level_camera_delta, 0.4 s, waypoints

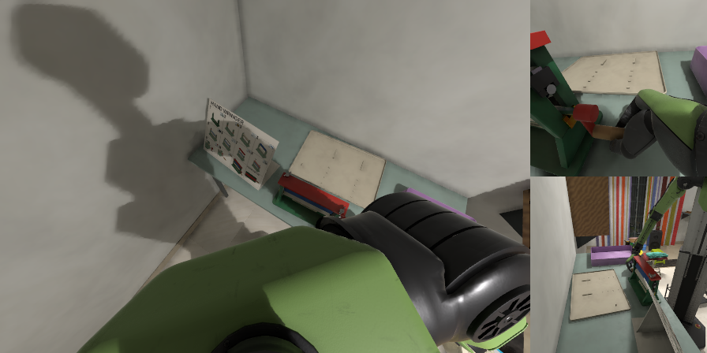R 373 836 159, -60 76 24, 51 14 85, 6, tips 14 31 124, 16 57 125, 7 45 62, -10 43 56. Base. Camera 870, 0 90 44, 100 0 0

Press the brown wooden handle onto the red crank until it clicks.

R500496504500500500494t508514495i500493498m500499501r500499500
